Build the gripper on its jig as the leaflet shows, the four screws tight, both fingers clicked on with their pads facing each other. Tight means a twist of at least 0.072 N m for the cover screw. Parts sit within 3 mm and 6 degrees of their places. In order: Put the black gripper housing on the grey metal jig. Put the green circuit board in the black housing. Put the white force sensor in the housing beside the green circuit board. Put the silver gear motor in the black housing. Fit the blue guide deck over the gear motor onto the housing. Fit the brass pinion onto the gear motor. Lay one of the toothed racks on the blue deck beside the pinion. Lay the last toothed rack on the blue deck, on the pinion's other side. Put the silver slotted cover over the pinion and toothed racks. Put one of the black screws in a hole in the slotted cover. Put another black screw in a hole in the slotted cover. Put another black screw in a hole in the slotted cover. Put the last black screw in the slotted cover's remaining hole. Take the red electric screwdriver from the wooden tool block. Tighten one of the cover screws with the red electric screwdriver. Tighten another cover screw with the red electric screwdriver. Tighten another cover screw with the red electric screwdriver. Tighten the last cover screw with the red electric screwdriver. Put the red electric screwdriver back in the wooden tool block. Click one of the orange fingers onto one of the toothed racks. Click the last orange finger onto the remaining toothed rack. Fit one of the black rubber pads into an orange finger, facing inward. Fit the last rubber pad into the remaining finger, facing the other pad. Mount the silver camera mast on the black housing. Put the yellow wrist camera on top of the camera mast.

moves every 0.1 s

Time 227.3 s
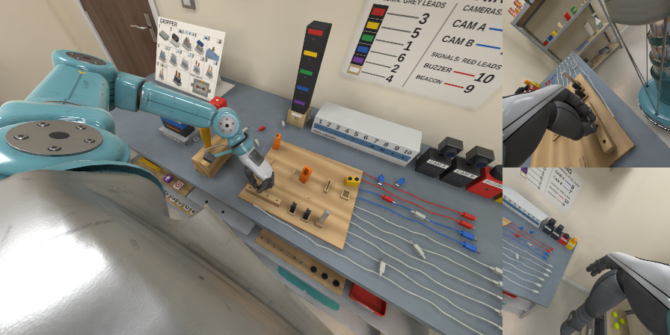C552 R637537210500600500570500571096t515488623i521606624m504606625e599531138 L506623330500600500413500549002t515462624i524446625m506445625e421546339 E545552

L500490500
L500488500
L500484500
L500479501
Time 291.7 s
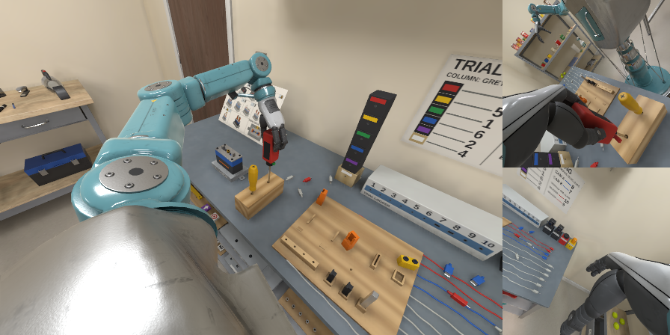C540 R627542171500600500587500549096t515488623i521606624m504606625e570535112 L517583379507600504451500587034t525479625i519429625m504432625e453541354 E561540

L500500499
hold
Lt499462486i500526492
hold
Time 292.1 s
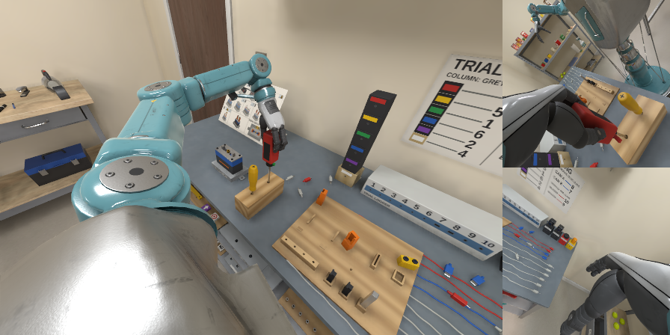C540 R627542171500600500587500549096t515488623i521606624m504606625e570535112 L517583379507600504451500587034t525479625i519429625m504432625e453541354 E561540

L500500500
L500506500
L500513500
L500517500
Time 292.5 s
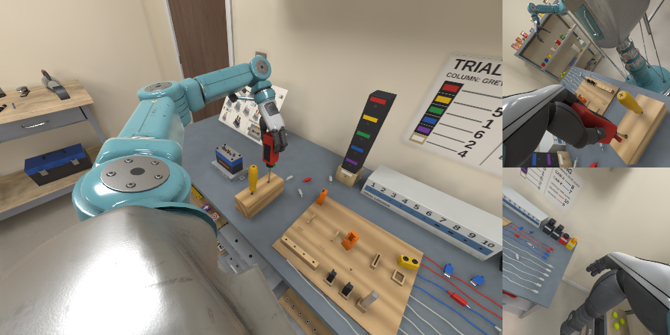C540 R627542171500600500587500549096t515488623i521606624m504606625e570535112 L517585379508600504451500587033t526479624i517428625m503433625e453541354 E561540

L499525501
L499532502t492464487i503527492m501510497
L499536503499501502500
L500517501
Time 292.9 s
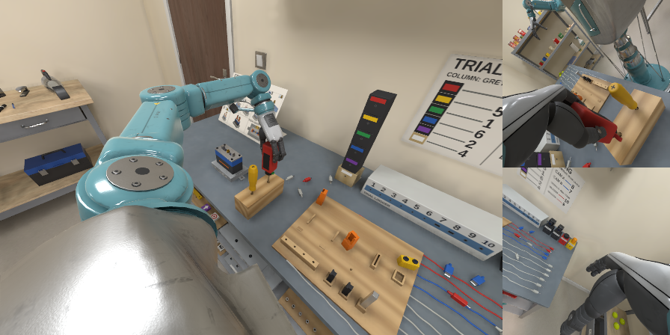C541 R626542171500600500587500549096t515488623i521606624m504606625e570535111 L516595379507600503452500588033t526478624i518428626m504432625e453543354 E561540

L499508498
L499504499t497463486i501527491m501512495
hold
Lt499463486
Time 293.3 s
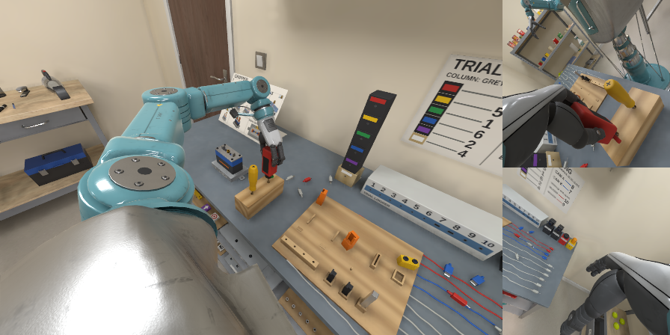C540 R627542171500600500587500549096t515488623i521606624m504606625e570535111 L516597379507600503452500588034t524479624i519428626m504431625e453544354 E561540

hold
hold
Lt500464488i501525492
Lt499482496i501512497m500506498
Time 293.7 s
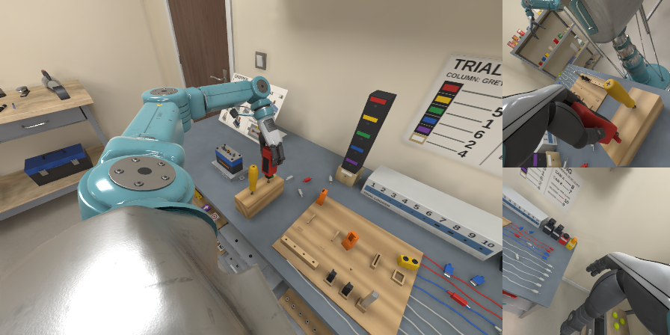C540 R627542171500600500587500549096t515488623i521606624m504606625e570535112 L516597379507600503452500588034t525479624i519428626m504432625e453544354 E561540

L500499500t499500500i499500500m500500501
Lt499501500i499499500m500499500
Lt499501500i500498500m500498500
Lt500501500i500498500m500498500
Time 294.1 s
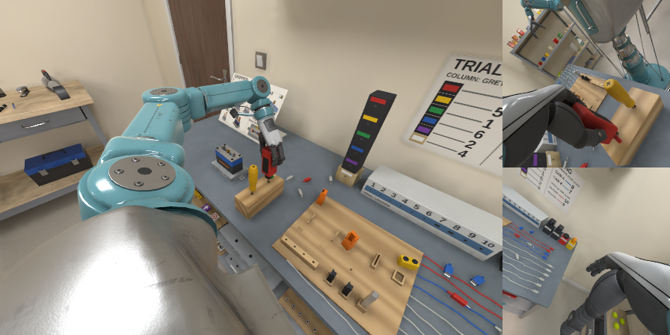C540 R627542171500600500587500549096t515488623i521606624m504606625e570535112 L516597379507600504452500588038t525481625i519426626m504430625e453544354 E561540

Lt500502500i500497500m500497500
Lt495507500i501492500m500491500
Lt493507500m500490500
Lt492505500i502496500
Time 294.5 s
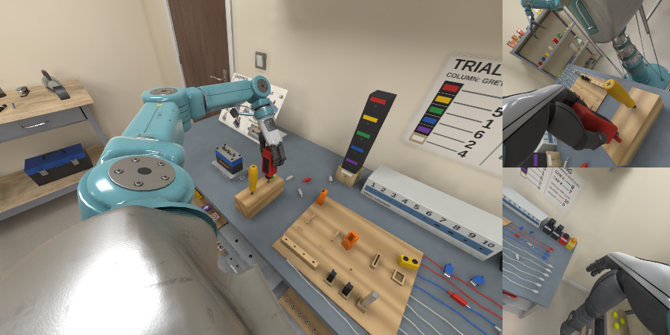C540 R627542171500600500587500549096t515488623i521606624m504606625e570535112 L516597379507600504452500588051t521487625i520419626m504422625e453544354 E561540

hold
Lt497500500
hold
L500497500t499499500
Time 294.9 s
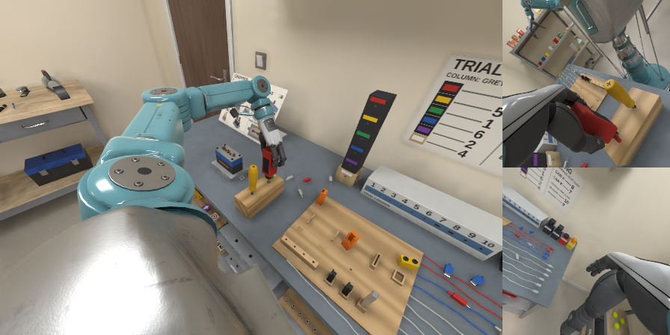C540 R627542171500600500587500549096t515488623i521606624m504606625e570535112 L516597379507600504452500588055t516488625i521418626m504419625e453544354 E561540

L500491500
L500483500
L500477500
L500476500
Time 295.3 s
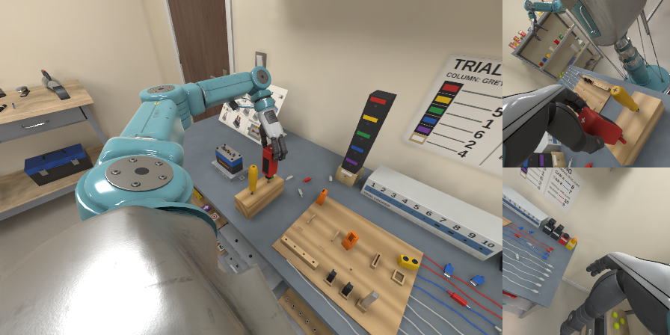C540 R627542171500600500587500549096t515488623i521606624m504606625e570535112 L517589379507600504452500588054t516488625i521418626m504419625e453543354 E561540

L500477500
L500481500e499492500
L500484500e500493500
L500489500
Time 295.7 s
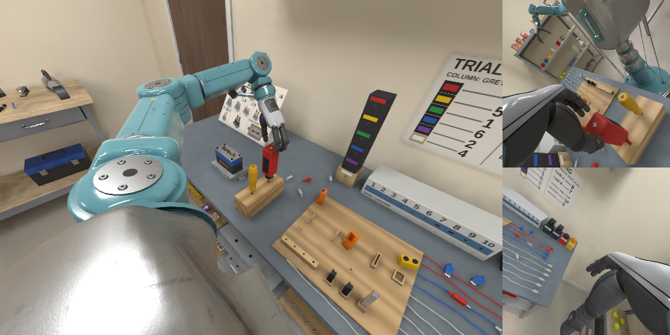C540 R626542171500600500587500549096t515488623i521606624m504606625e570535112 L516581379507600504452500588054t516488625i521418626m504419625e453540354 E561540

L500495500
hold
hold
L500500500
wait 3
Lt499503500i499496500m500506498
Lt499511501i498488501m501522487
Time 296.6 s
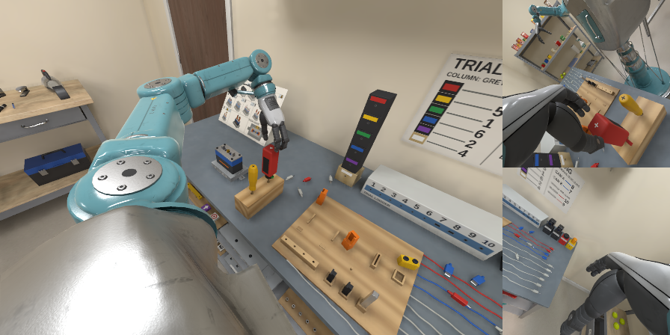C540 R626542171500600500587500549096t515488623i521606624m504606625e570535112 L516580379507600504452500588054t516488625i521418626m504420625e453539355 E561540

Lt500519499i496480499m501534468
Lt500521498i495481498m502528459
Lm501515468
Li498495498
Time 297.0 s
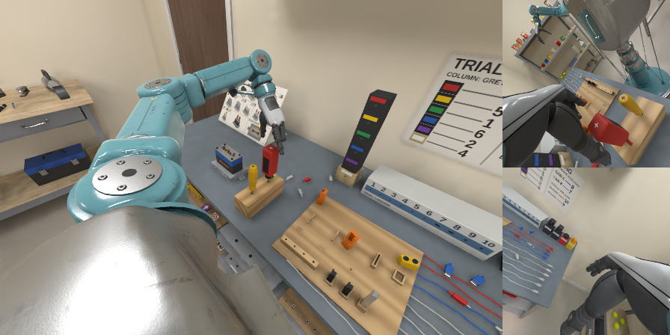C540 R626542171500600500587500549096t515488623i521606624m504606625e570535112 L516580379507600504452500588068t515508624i516397625m505454588e453539355 E561540

Lm500502493
Lm500501494
hold
hold
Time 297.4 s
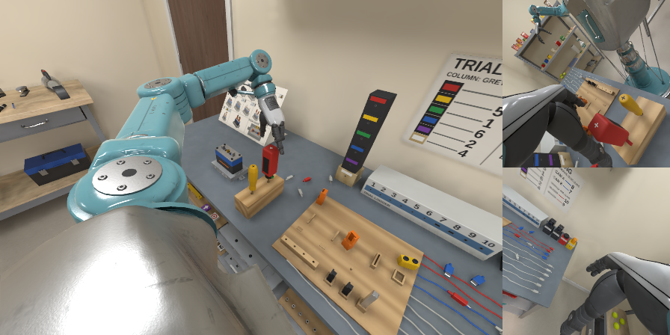C540 R626542171500600500587500549096t515488623i521606624m504606625e570535112 L516580379507600504452500588070t515512623i515398625m506457575e453539355 E561540

L501498500i500501500
L503491497t500495501i500506500
L507484493t500489501i500511500
L517487484t500487501
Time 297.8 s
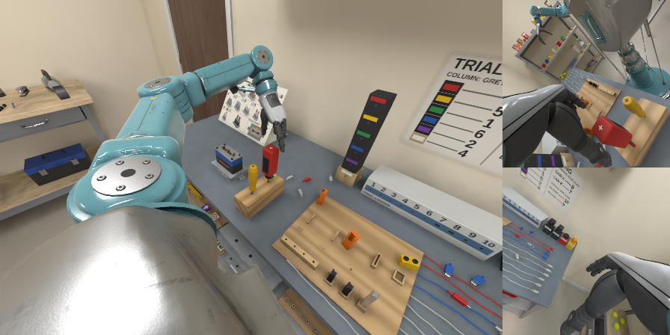C540 R626541171500600500587500549096t515488623i521606624m504606625e570535112 L518577378507600504452500588061t515507624i515405626m506457575e454539355 E561540

L527496475500501501500t500487500i500510499
L534507469499502501500t500488500i500512500
L536515467499502501500t500488500i500513500
L536520466499502501500t500488500i500512500
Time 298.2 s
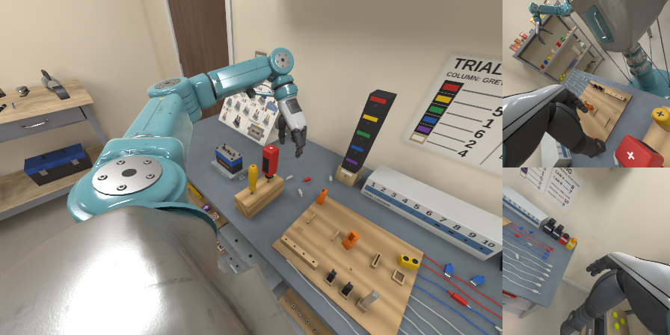C540 R626542171500600500587500549096t515488623i521606624m504606625e570535112 L531579366505600503454499589039t515491624i515419625m506457575e459540356 E561540

L536521466499502501500t500489500i500505500
L537521466t500501500i500501500
L537521466499502500500t500496499i500507499m500500499
L536521466499502501500t500501500i500502500e530506500
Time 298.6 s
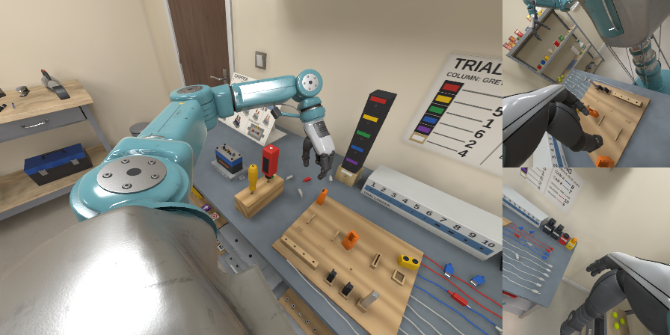C540 R626542171500600500587500549096t515488623i521606624m504606625e570535112 L546588351504600502456500590029t515485624i515426625m506457574e470544357 E561540

L536521466499502501500t500496500
L536521466t500495500i500503500
L535523467499502501500t501486498i501513498m500500498
L534524469t500499500i500501500m500500501
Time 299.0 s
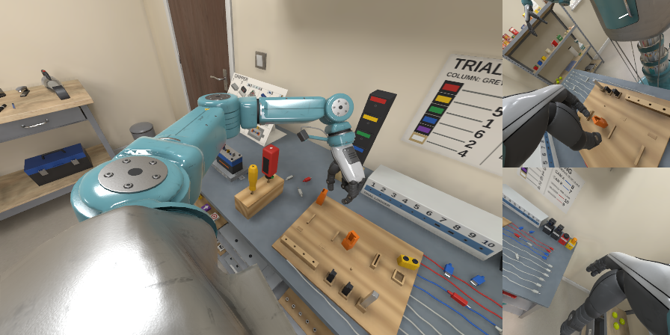C540 R626542171500600500587500549096t515488623i521606624m504606625e570535112 L562597337501600501459500591019t515478624i516431625m506457573e484548355 E561540

L531527471500502501500t499502501i499495501
L525528476t499505501i499492501
L519528482500501500500e521511491
L513525488e515509493
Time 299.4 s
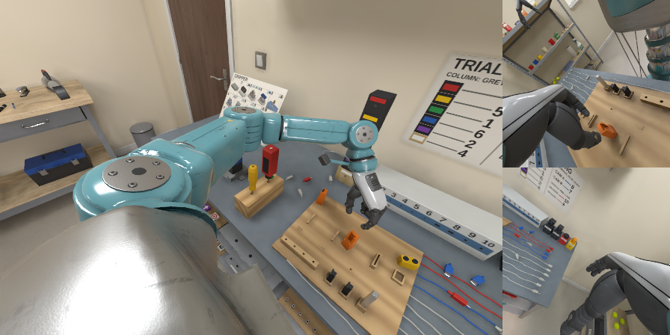C540 R626542171500600500587500549096t515488623i521606624m504606625e570535112 L573609327500600500461500592023t515479624i515427625m506457574e496554351 E561540

L508522493e509509494
L503518497e505508496
L502512499
L500507499
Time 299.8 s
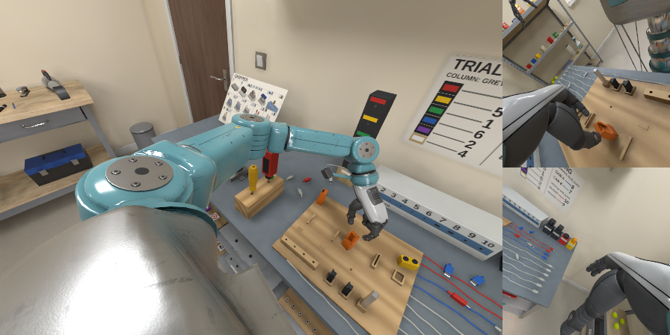C540 R627542171500600500587500549096t515488623i521606624m504606625e570535112 L575617325500600500461500592023t515479624i515427625m506457574e499557349 E561540

L500503500
hold
hold
hold
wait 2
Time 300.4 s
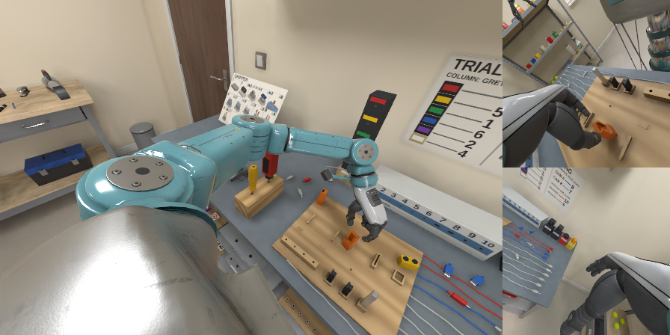C540 R627542171500600500587500549096t515488623i521606624m504606625e570535112 L575618325500600500461500592023t515479624i515427625m506457574e499558349 E561540

L500506500499499500500
L501513501
L501517501
L500516500
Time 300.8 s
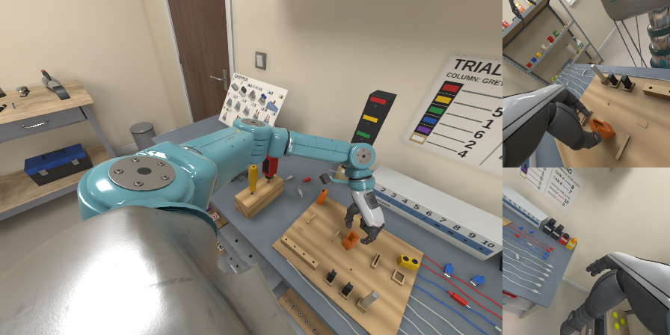C540 R627542171500600500587500549096t515488623i521606624m504606625e570535112 L575621325500600499460501592023t515479624i515427625m506457574e500560348 E561540

L500514500
L500510500
L500505500
hold
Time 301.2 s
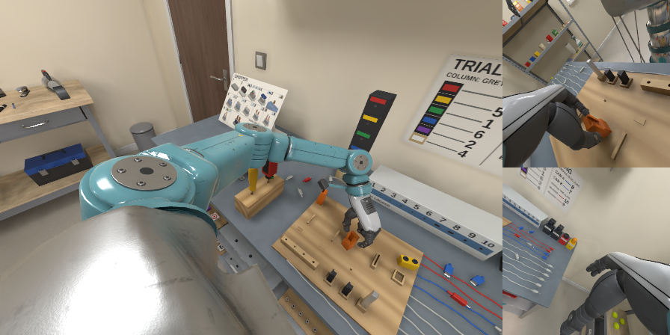C540 R627542171500600500587500549096t515488623i521606624m504606625e570535112 L575626325500600500460501592023t515479624i515427625m506457574e500562347 E561540

hold
hold
Lt500494500i500504500
hold
Li500505500
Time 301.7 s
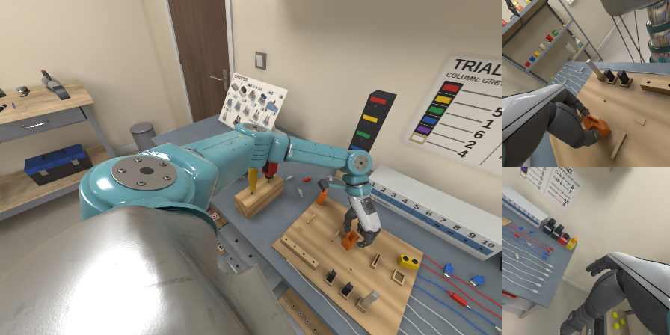C540 R627542171500600500587500549096t515488623i521606624m504606625e570535112 L575626325500600500460500592017t515475624i515430625m506457574e500562347 E561540

Lt500495500i500505500
Lt500496500i500505500
Lt500496500i500505500
Lt500501500i500505500
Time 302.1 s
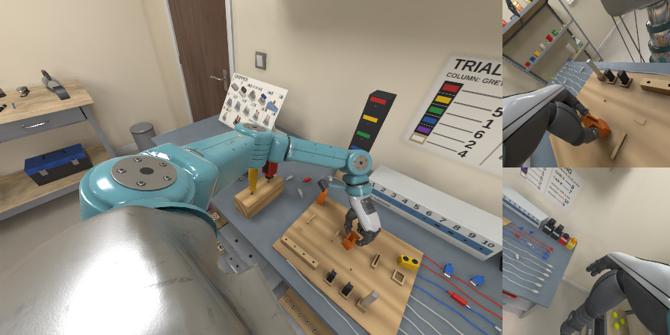C540 R627542171500600500587500549096t515488623i521606624m504606625e570535112 L575626325500600500460500592011t515472625i515434626m506457574e500562347 E561540

Lt500496499i500504499m500500499
L500501500t501490497i501508497m500500497
Lt501485496i501511496
L500499500m500500497
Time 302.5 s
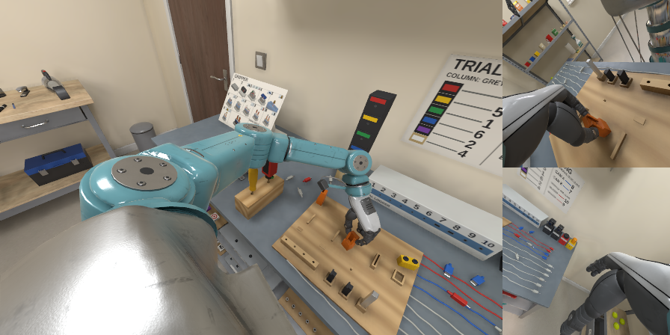C540 R627542171500600500587500549096t515488623i521606624m504606625e570535112 L575627325500600500460500592010t515471624i515436625m506457572e500562347 E561540

L500496500i502511497m500500497
L500489500m500500497
L499481501m500500497
L498471504500497500500
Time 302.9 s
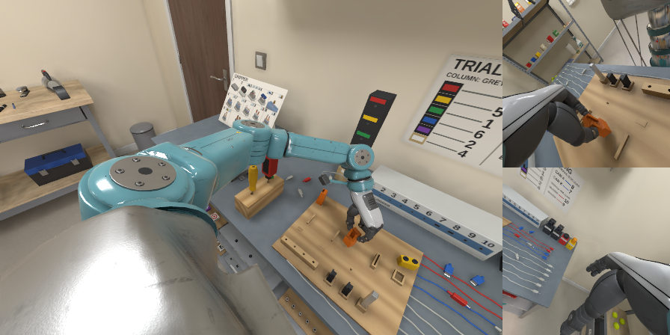C540 R627542171500600500587500549096t515488623i521606624m504606625e570535112 L575621325500600500459500591009t515470624i516436625m506457568e499560348 E561540

L497462507500491501500m500500497e488479511
L495455512500487500500e482475513
L492452518500485500500m500500497
L489454526500483500500
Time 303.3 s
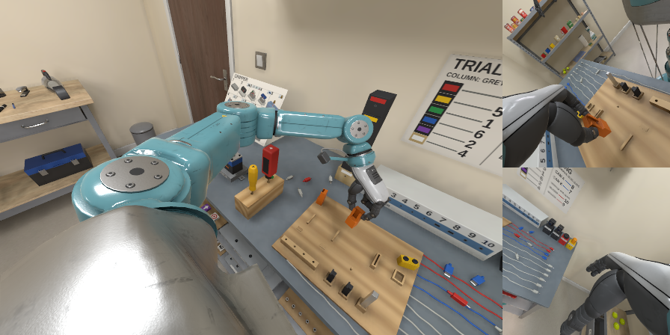C540 R627542171500600500587500549096t515488623i521606624m504606625e570535112 L572602332500600500443500582009t515470624i516436625m506456565e492551353 E561540

L486459533499483500500m500499498
L484464538499483500500
L482469542500483501500
L480475545500483501500
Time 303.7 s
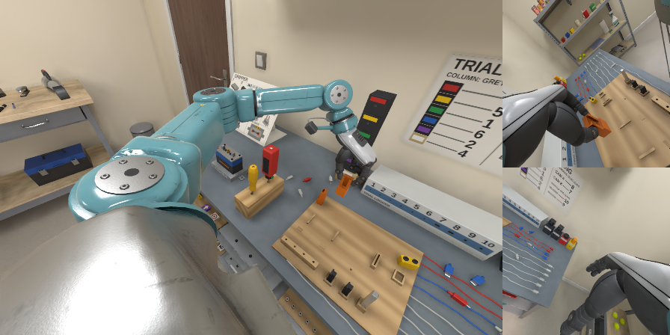C540 R627542171500600500587500549096t515488623i521606624m504606625e570535112 L566588346500600500426500567010t515470624i516436625m506456564e480545356 E561540

L479479547500483500500e476487503
L477483548500483500500
L475486548500483500500
L472490547500483500500
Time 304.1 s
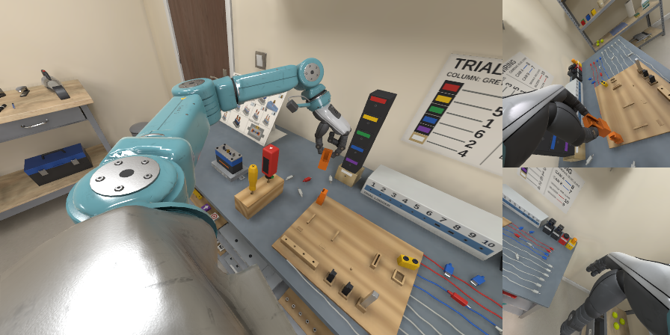C540 R626542171500600500587500549096t515488623i521606624m504606625e570535112 L555580368500600499410501544010t515470624i516436625m506456564e470540357 E561540

L469492546501483500500
L467494544501483500500
L465496542500483501500
L462497541500483501500
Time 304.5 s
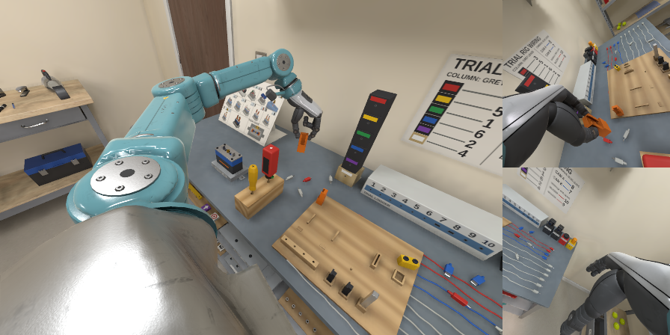C540 R626542171500600500587500549096t515488623i521606624m504606625e570535112 L542578384500600500403500523010t515470624i516436625m506456564e460539356 E561540

L460498539501483500500t502487497m500499499
L458499536501483500500
L456500533500483500500
L455501531500483500500
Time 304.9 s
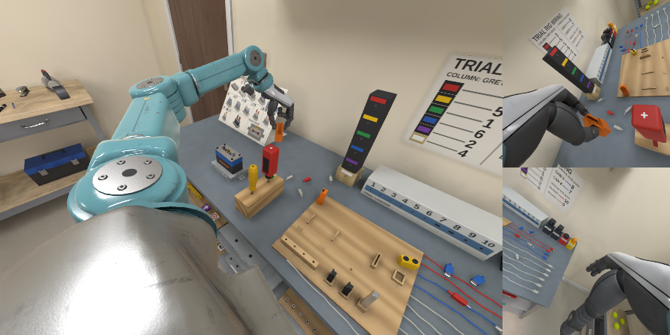C540 R626542171500600500587500549096t515488623i521606624m504606625e570535112 L525577400500600500400500498010t515470624i516435625m506455563e450539354 E561540

L453502529500483500500
L451502527500483501500
L450504524500483501500
L450506522501483500500
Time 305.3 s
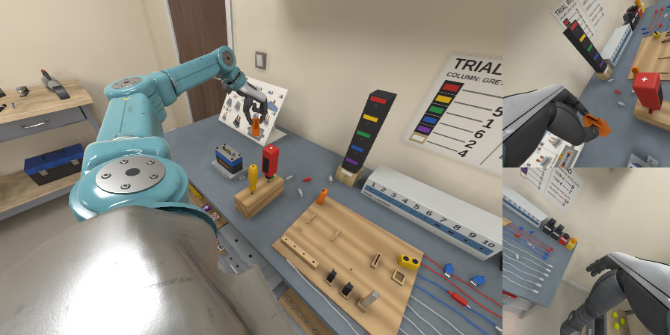C540 R626542171500600500587500549096t515488623i521606624m504606625e570535112 L504578411500600500404500473010t515470624i516435625m506455563e440538350 E561540

L449508521501483500500
L450511520500483500500
L452514520500484500500e485501492
L457518518500485501500
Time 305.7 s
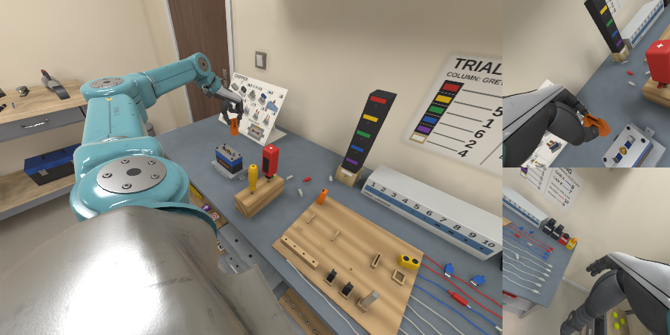C540 R626541171500600500587500549096t515488623i521606624m504606625e570535112 L480584421500600500415500448010t515470624i516435625m506455563e432536345 E561540

L464520515500486501500
L472521511500488500500
L482522507501491500500
L490520504501494500500
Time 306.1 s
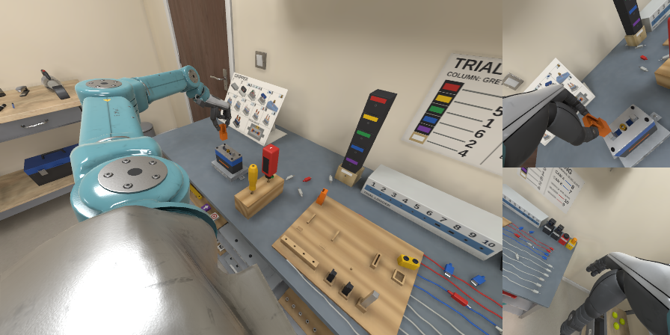C540 R626541171500600500587500549096t515488623i521606624m504606625e570535112 L470593425500600500424500435010t515470624i516435625m506455563e430537344 E561540

L495515502500496501500
L497509501
L499505500
L500502500
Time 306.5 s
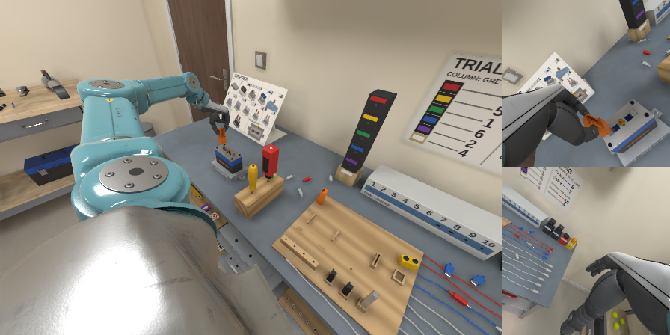C540 R626541171500600500587500549096t515488623i521606624m504606625e570535112 L469596425499600500426500433010t515470624i516435625m506455563e430537344 E561540

hold
hold
L500500500
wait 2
L500501500500500499500
L500503499
L499504499501499499500
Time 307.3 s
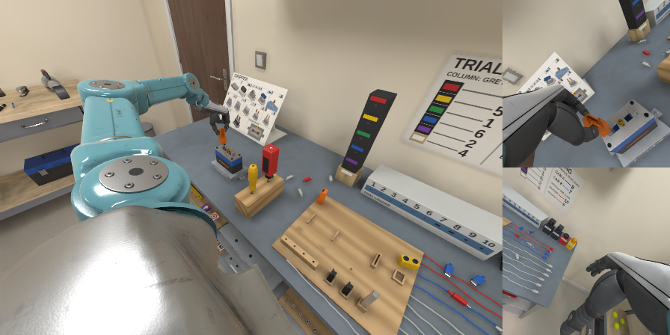C540 R626541171500600500587500549096t515488623i521606624m504606625e570535112 L469597425500600500426500433010t515470624i516435625m506455563e429537344 E561540

L499504499
L499504499
L500504499
L500504499
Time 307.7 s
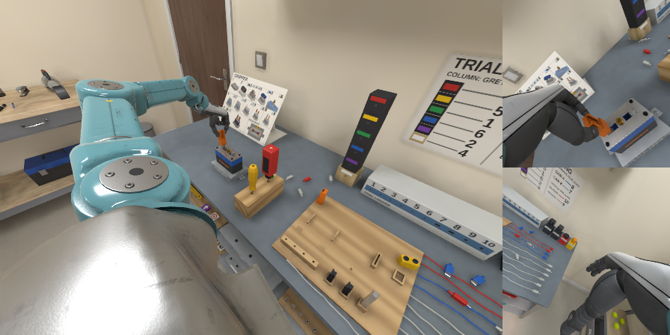C540 R626541171500600500587500549096t515488623i521606624m504606625e570535112 L468598425501600501426501432010t515470624i516435625m506455563e429537343 E561540

L500503500
L500502500
L500502500
L500503500
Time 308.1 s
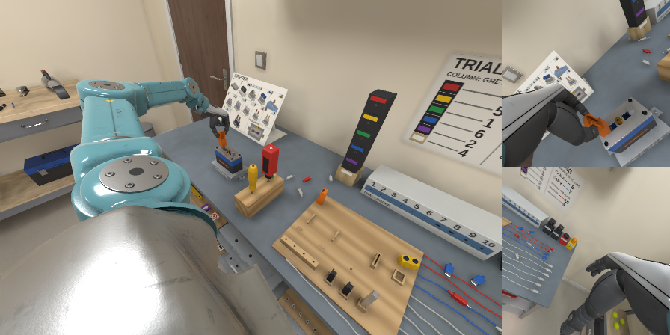C540 R626541171500600500587500549096t515488623i521606624m504606625e570535112 L468600425501600501426501433010t515470624i516435625m506455563e429537344 E561540

L500504500
L500504500
L500504500
L500504500
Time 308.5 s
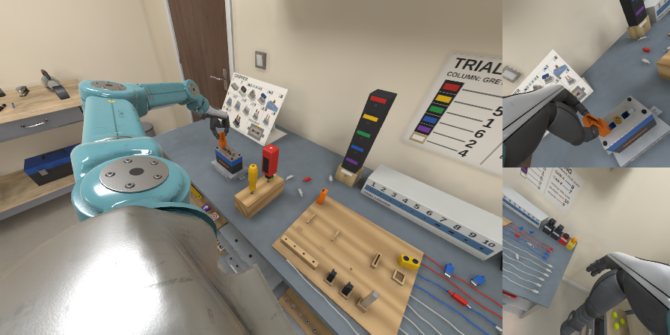C540 R626541171500600500587500549096t515488623i521606624m504606625e570535112 L468602425501600501426501433010t515470624i516435625m506455563e429538344 E561540

L500505500
L500504500
L500503500501499500500
L500502500
